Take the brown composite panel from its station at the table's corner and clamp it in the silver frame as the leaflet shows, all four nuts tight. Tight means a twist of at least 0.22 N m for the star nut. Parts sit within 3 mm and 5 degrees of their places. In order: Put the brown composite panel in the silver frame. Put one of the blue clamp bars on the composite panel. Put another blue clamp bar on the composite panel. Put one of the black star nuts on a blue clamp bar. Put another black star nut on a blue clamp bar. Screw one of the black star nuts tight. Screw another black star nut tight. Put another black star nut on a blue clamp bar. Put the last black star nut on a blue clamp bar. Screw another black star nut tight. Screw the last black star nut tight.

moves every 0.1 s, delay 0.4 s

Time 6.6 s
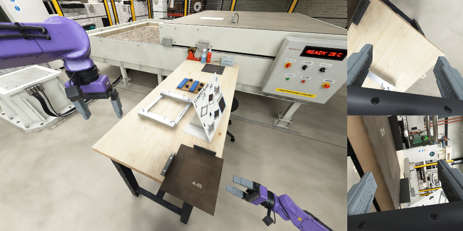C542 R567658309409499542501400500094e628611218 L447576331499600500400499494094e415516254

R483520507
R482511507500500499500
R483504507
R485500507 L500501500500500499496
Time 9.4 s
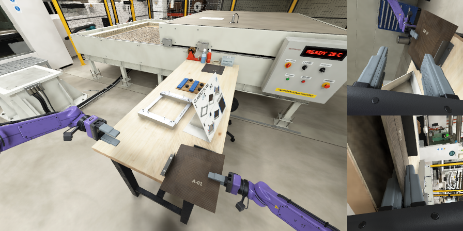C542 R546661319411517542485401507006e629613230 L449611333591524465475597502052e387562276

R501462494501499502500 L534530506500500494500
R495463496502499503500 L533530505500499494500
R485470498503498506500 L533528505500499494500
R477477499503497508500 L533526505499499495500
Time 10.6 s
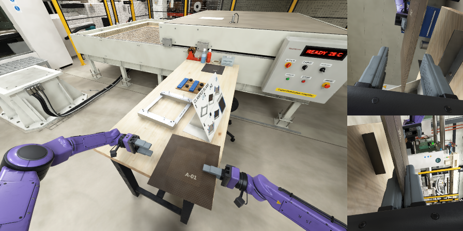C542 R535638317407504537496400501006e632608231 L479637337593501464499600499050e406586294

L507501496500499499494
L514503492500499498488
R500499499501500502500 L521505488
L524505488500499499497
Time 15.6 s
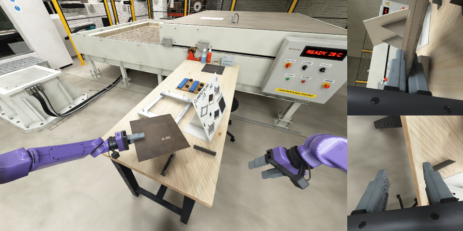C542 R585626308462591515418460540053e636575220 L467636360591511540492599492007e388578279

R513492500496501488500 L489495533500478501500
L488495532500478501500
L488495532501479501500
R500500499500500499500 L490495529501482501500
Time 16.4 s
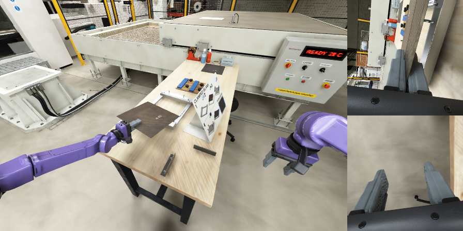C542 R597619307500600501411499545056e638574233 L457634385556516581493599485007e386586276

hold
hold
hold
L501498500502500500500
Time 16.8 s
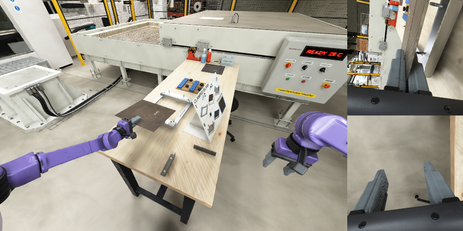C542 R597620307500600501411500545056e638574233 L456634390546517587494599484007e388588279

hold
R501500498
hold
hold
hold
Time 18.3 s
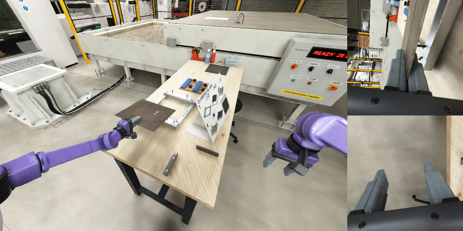C542 R597620307500600501411500545056e638574233 L456633390546516587493599485007e388588279

R499500500 B500500565
B500500570
L499498499 B500500575
B500500579
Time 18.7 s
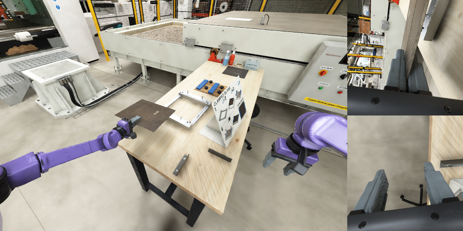C542 R597620307500600501411500545056e638574233 L455633390546516587493599485007e388588279

L499498498501499499500 B500500583
B500500585
B500500586
B500500587
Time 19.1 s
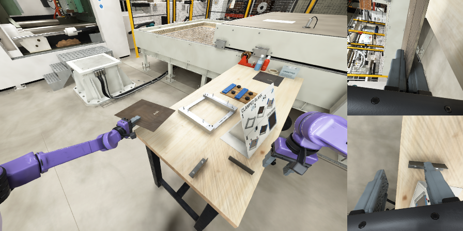C542 R597620307500600501411500545056e638574233 L455633390546516587493599485007e388588279

R500499500 B500500588
B500500588
B500500587
B500500584
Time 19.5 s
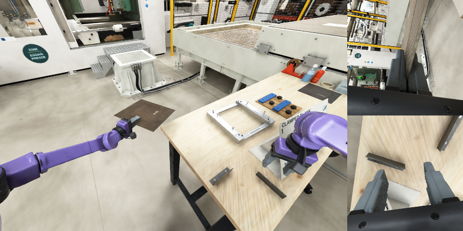C542 R597620307500600501411500545056e638574233 L455633390545516588494599485007e388587278

B500500581
B500500577
B500500574
B500500569
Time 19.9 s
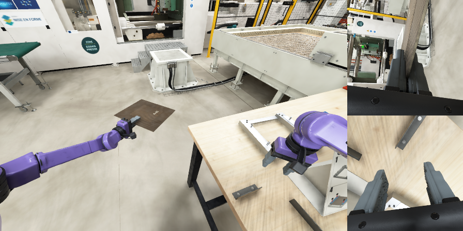C542 R597620307500600501411500545056e638574233 L455633390545516588494599485007e388587278

L501499500 B500500563
R501500498 B500500556
R501500498 L502498500 B500500550
B500500543
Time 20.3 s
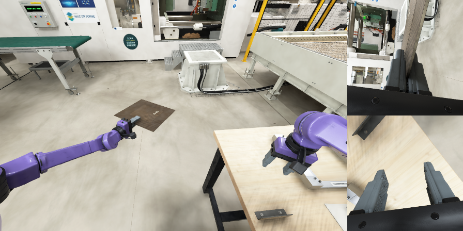C542 R597620307500600501411500545056e638574233 L455633390545516588494599485007e388587278

B500500536
B500500528
R501500499 L502499499 B500500520
B500500512
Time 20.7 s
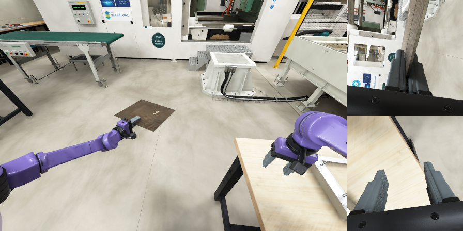C542 R597620307500600501411500545056e638574233 L455633390545516588494599485007e388588279

L503498500501501500500
L502498500
hold
hold
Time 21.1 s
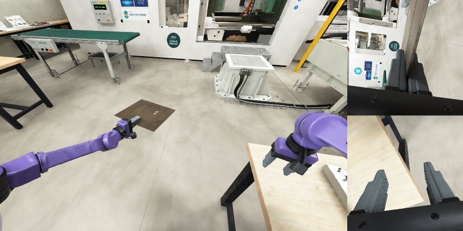C542 R597620307500600501411500545056e638574233 L455633390545516588494599485007e388587279

R500499499
hold
hold
hold
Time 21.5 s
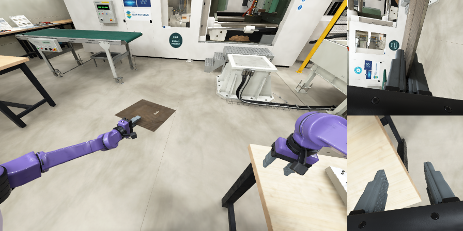C542 R597620307500600501411500545056e638574233 L456633390546516587493599485007e388587279

L500499499
B503500499
B508500498
B513500496
B518500494
B523500493
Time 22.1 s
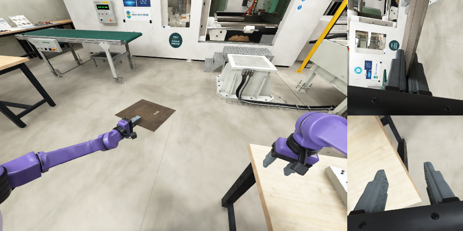C542 R597620307500600501411500545056e638574233 L456633390546516587493599485007e388588279

B528500492
B532500490
B537500488
B541499487
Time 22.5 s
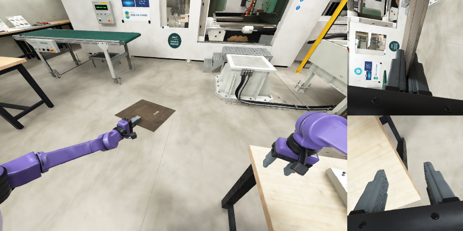C542 R597619307500600501411500545056e638574233 L455633390546516587493599485007e388588279

B546499486
B550499485
B554499486
B557499483
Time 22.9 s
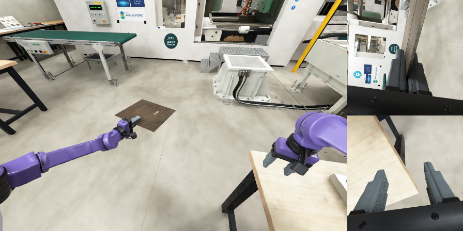C542 R597619307500600501411500545056e638574233 L455633390546516587493599485007e388588279

B561499482
B564499481
B567499481
L501499501 B569499480
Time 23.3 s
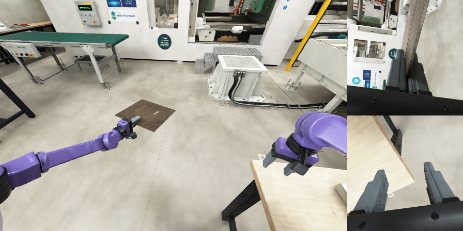C542 R597619307500600501411500545056e638574233 L455633390546516587493599485007e388588279

B571499478
B573498477
R501500499 B575498477
B577498478
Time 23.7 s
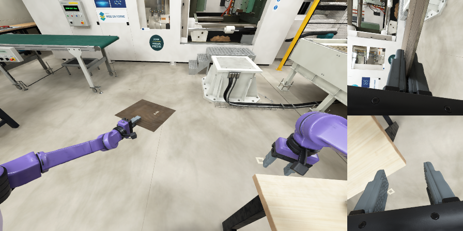C542 R597619307500600501411500545056e638574233 L455633390546516587493599485007e388588279

L501499500 B578498478
B579498477
B579498478
B579498478
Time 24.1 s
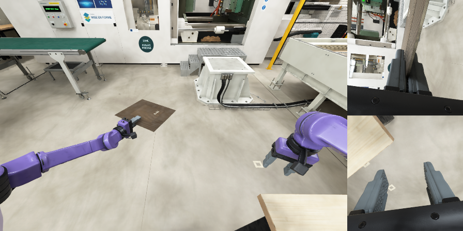C542 R597619307500600501411500545056e638574233 L456633390546516587493599485007e388588279

B578498477
B578498477
B577498478
B576498478
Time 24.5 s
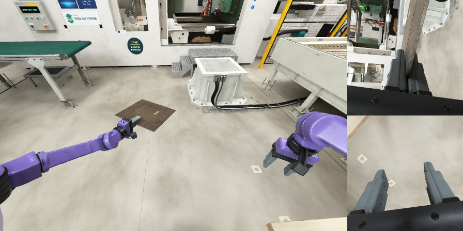C542 R597620306500600501411500545056e638574232 L456634390546516587493599485007e388588279

B575499479
B573499479
B570499479
B568498478
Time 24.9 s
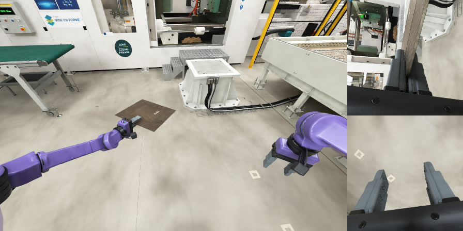C542 R597620306500600501411500545056e638574232 L456634390546516587493599485007e388588279

B565499480
B562499482
B559499484
R499499499 B556499483
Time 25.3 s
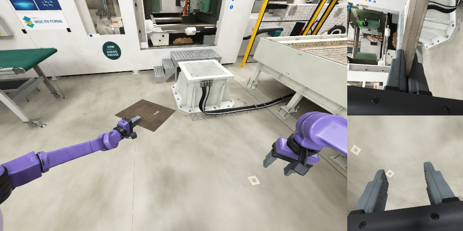C542 R597620306500600501411500545056e638574232 L456634390546517587493599485007e389588279

L500498498 B552499485
B548499486
B543499487
L500497498 B539499489
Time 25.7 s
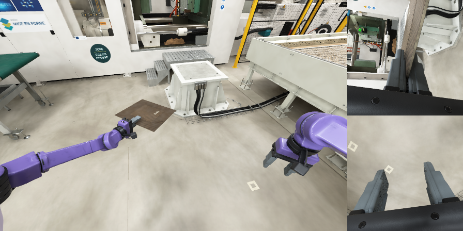C542 R597620306500600501411500545056e638574232 L456634390546517587493599485007e388588279

B535499490
B530499492
B525500494
B520500496
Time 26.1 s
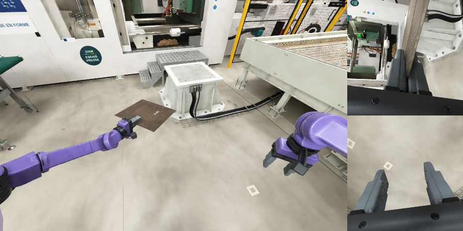C542 R597620306500600501411500545056e638574232 L456634390546517587493599485007e388588279

B516500495
B511500495
hold
B502500497
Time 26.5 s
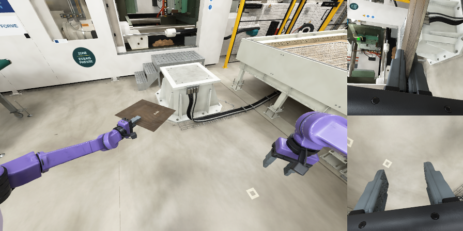C542 R597620306500600501411500545056e638574232 L456634390546517587493599485007e388587278

B501500494
B503500489
B505500484
B507500479
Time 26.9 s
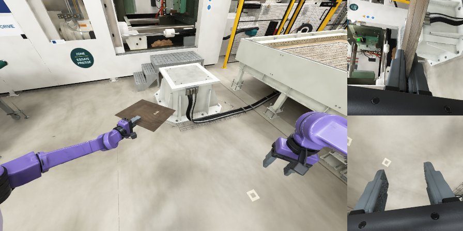C542 R597620306500600501411500545056e638574232 L455634390546517587493599485007e388587278

L502499501 B509499475
R501500499 B510499471
B512499467
B513499463
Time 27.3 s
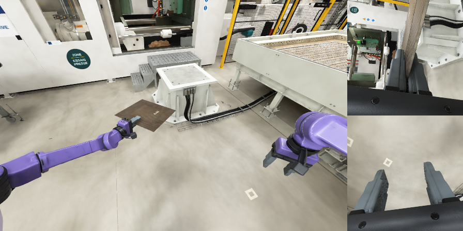C542 R597619307500600501411500545056e638574233 L456633390546516587493599485007e388588280

L501499500 B515499458
B517499454
B518499449
B519499445
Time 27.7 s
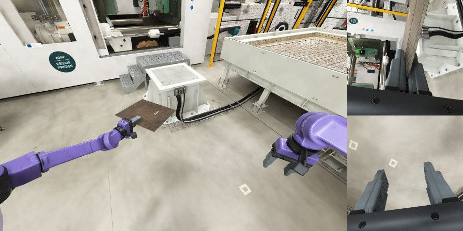C542 R597620307500600501411500545056e638574233 L456633390546516587493599485007e388588279

R501500499 B521499442
L502498499 B523498438
B523498434
B524498431
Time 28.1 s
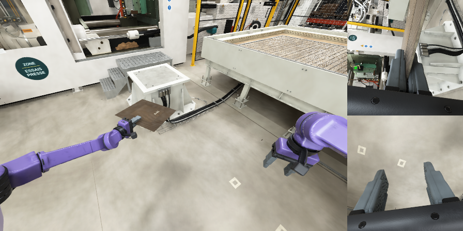C542 R597619306500600501411500545056e638574232 L456634390546516587493599485007e389588279

R501500499 B525498430
B527498426
B528498423
B528498420
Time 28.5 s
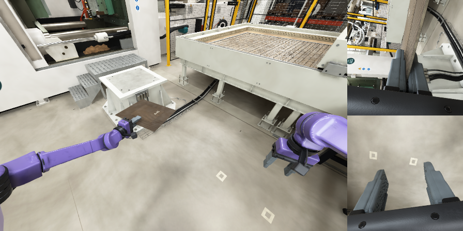C542 R597619306500600501411500545056e638574232 L456634390546516587493599485007e389588279

B529497418
B530497416
B530497415
R501500499 L501498499 B530497414
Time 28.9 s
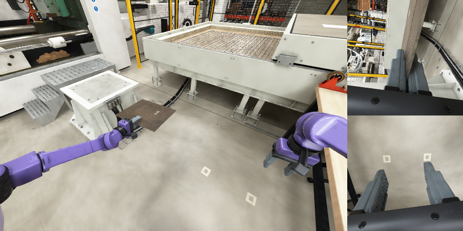C542 R597619306500600501411500545056e638574232 L456634390546516587493599485007e389588280

B531497412
B532497411
B532497411
B531497410
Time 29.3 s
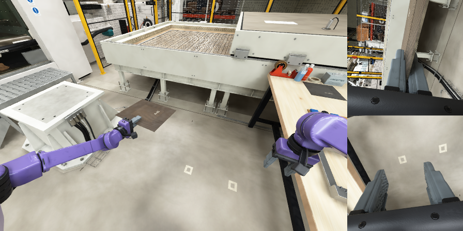C542 R597620306500600501411500545056e638574232 L456634390546516587493599485007e389588279

B531496410
B532496410
B532497413
B531497415
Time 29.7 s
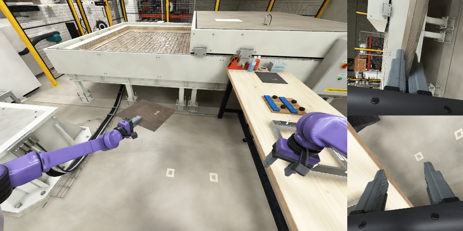C542 R598619306500600501411500545056e638573232 L456634390546516587493599485007e389587279

B530497415
B530497416
B530497418
B529497420
